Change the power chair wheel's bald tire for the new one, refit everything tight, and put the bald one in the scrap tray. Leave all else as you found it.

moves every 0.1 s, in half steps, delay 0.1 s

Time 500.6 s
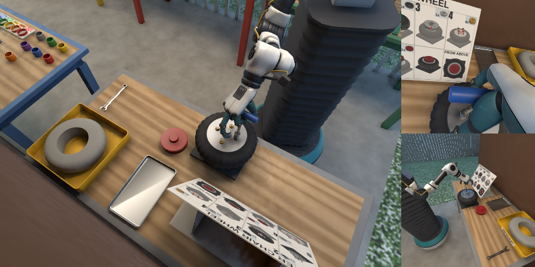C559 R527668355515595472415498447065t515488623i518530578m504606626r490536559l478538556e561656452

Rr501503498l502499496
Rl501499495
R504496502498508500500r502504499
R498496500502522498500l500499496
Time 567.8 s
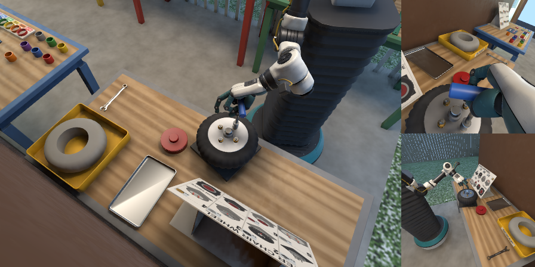C559 R523667365478591463403484518001t522561613i521550583m504606626r495534556l477537554e578660449

R506484501
R504476500t500517488i499496500l501501500
R502464498i499497500l500499499
R506460497500496498500
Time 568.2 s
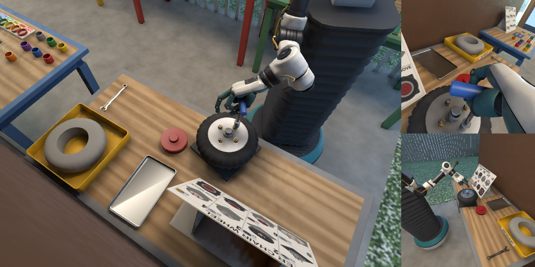C559 R523664365480590463402484515001t522562613i521550583m504606626r495534555l478539555e578659448

R528472479500472500500t501516488l502498499
R555488462502448500500t500516488l503498498
R571494456502438500500t500516488
R576492452500434500500t500517487l503499497
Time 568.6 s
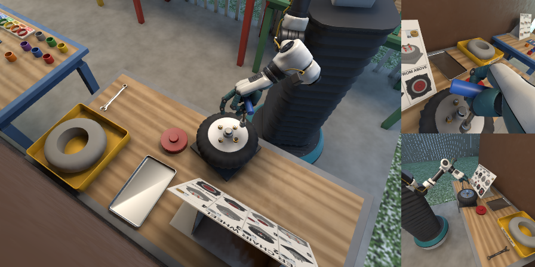C559 R531659358490591460402485490000t522563613i521551583m504606626r495534555l478537555e582660448

R578496450500434500500t499518487l502501498
R580498450500434500500l501502498
R578496452500434500500
R574494454498432500500
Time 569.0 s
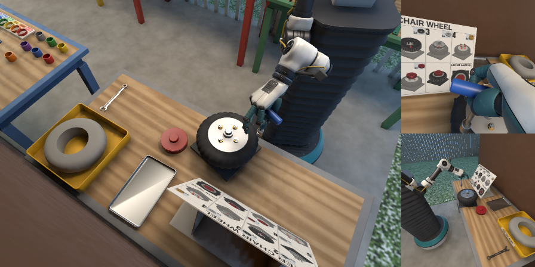C559 R550659347512591461422485440000t521564613i521551583m504606626r495534555l479537553e586659446

R571504456498432498500
R571516456500434500500
R573522456500434500500
R573524456500434498500
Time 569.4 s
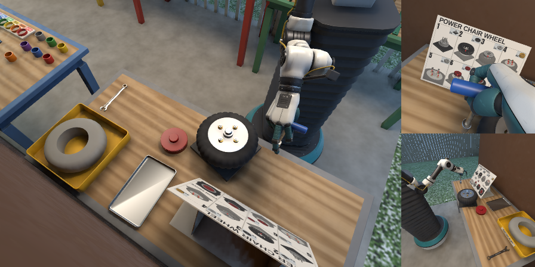C559 R564662338527591470454485412000t521564613i521551583m504606626r495534555l479537553e583657442

R571526460500434500500
R569528459500432500500
R565528461500432500500
R562526463500434500500
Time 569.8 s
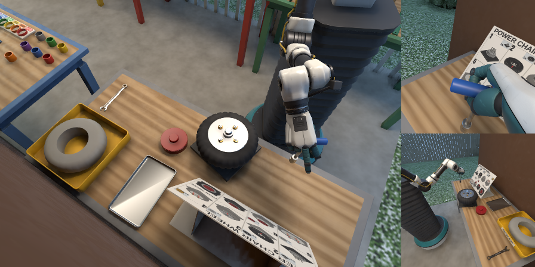C559 R579668329538591487501485401000t521564613i521551583m504606626r495534555l479537553e580651431

R558524466500438500500
R556524470500444498500
R540530480500460498500
R519542494500482500500
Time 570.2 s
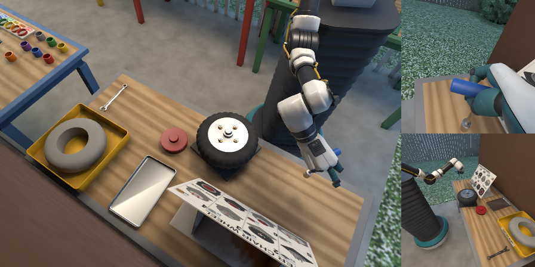C559 R591675323541591505543485411000t521564613i521551583m504606626r495534555l479537553e580639417

R506550505
R503552508t502517487l500500502
R503552506l499501503
R504552502l499501504
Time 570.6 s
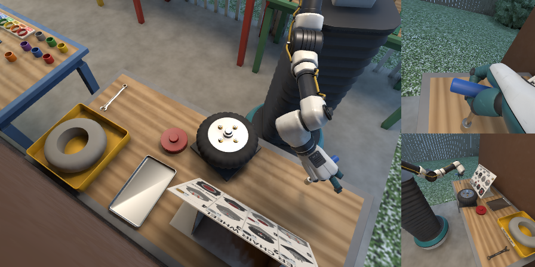C559 R592686323541591507547486413000t521564613i521552583m504606626r495534555l478537554e580638416

R504538500t500518486
Rl501501500
Rl502500497
R502496504
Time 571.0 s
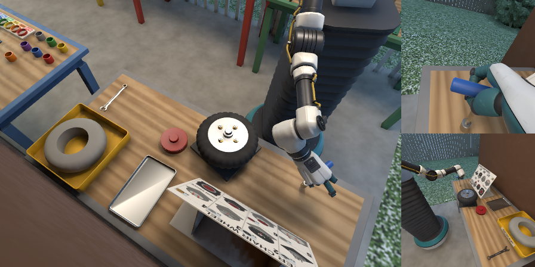C559 R592693323541591506547485413000t521564613i521552583m504606626r495534555l477538557e580637415

hold
R502496502t502518487
R502498502500498500500t502518486l502500497
R499504506496494498500t501518486l502500496
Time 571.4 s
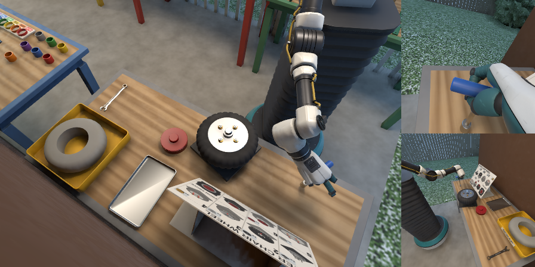C559 R592694323541591507547485413000t521564613i521552583m504606626r495534555l478538555e580637415

R495508509494492495500l502500495
R495510508
R500508502498498500500t500519485
R502506502
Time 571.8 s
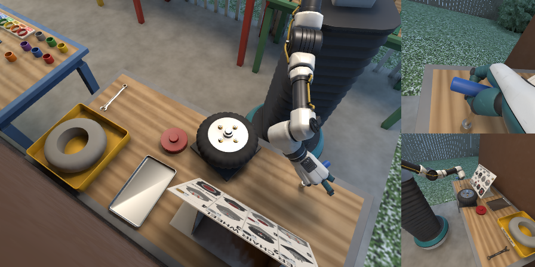C559 R591697324542590506550482415000t521564613i521552583m504606626r495534555l479537552e578635414

R502504502
R502504502
R502500502
hold
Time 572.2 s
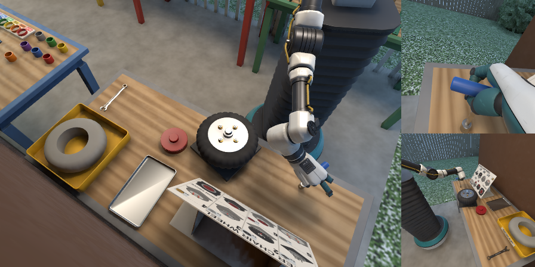C559 R592698324542590506550482415000t521565613i521552583m504606626r495534555l479537552e578634413

hold
R502500502
hold
hold
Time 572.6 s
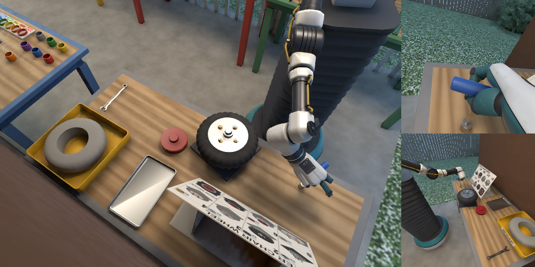C559 R591698324542590506550482415000t521565612i522552583m504606626r495534555l479537552e578633412

Rt497494505l499501503
Rt494476510l499502504
Rt496475510l498502504
Rt499469509l499502502
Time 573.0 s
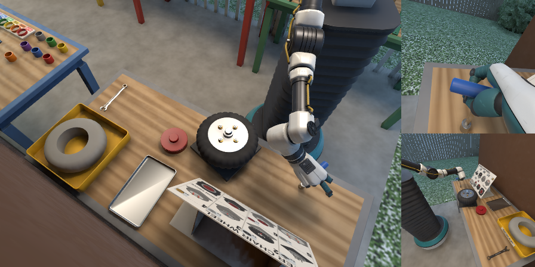C559 R591698324542590506550482415018t517543622i521549585m504606626r495534555l477538557e578633412

Rt502466506l500501500
Rt500466503l502501497
Rt497471500i499499500l503500495
hold
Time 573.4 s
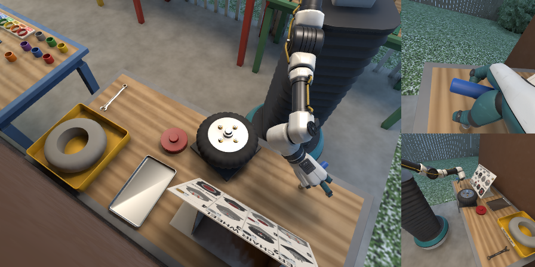C559 R591698324542590506550482415053t517509627i521549585m504606626r495534555l478538556e578633412

Rl504500496
Rl503500496
hold
hold
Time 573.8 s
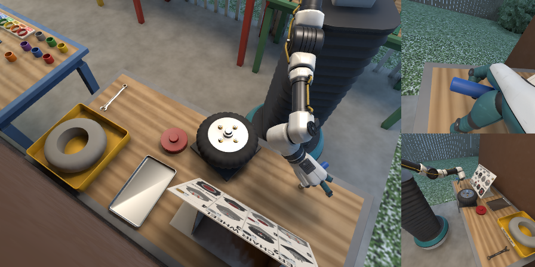C559 R591698324542590506550482415062t515500626i520549586m504606626r495534555l480537552e578633412

Rt500497498i504508524m500489500r496503536l501497526
Ri502536539r492541565l496513551
R504500504500500498500i500544535m500489500r493561561l491526553
Rt499502499
R504500504t499501500i497513501m500501500l493527512
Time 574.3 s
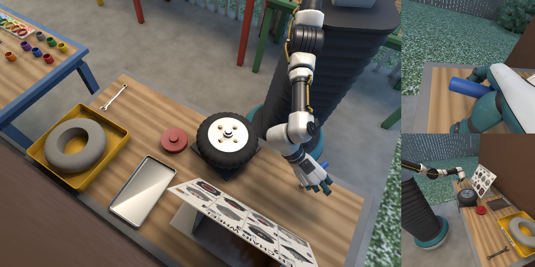C559 R591698324543590506550482415078t515498624i522589626m504594626r487585622l474556607e577633412

Rt500504500i499503500m500498500l499531503
Rl498527500
Ri500501500l500518497
Rt500501500l501510497
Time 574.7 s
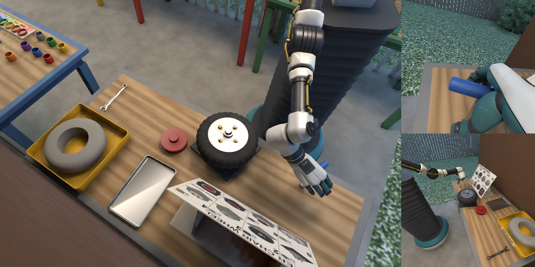C559 R591698324543590505550482415075t515501624i521592626m504592626r488592621l471587610e577633412

Rl502505498
Rl502502499
R504490504l501502499
R503472506
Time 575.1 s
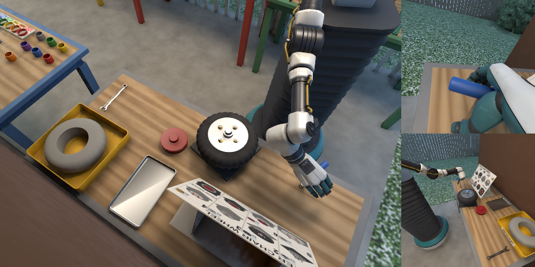C559 R591698324543590506550482415075t515502624i521592625m504592626r488592621l473592608e577634412

R506448505
R506428501
R508412499
R508402499
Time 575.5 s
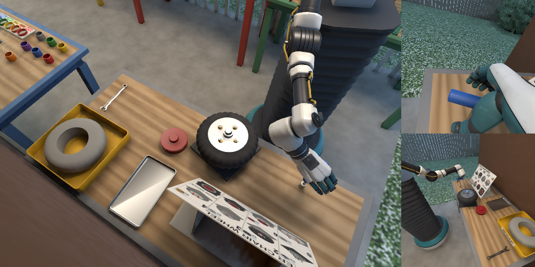C559 R592686324543590506550482415075t515502624i521592625m504592626r488592621l473594607e578639417

R489412505500504502500
R456436517502510504500
R424466530503516506500
R407486536505520509500
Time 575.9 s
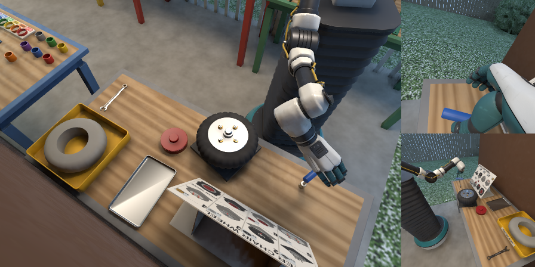C559 R586670326541591504546483413075t515502624i521592625m504592626r488592621l473594607e574642421

R403496542505522511500
R401498543505522511500
R401498543503522510500
R399500543503522510500
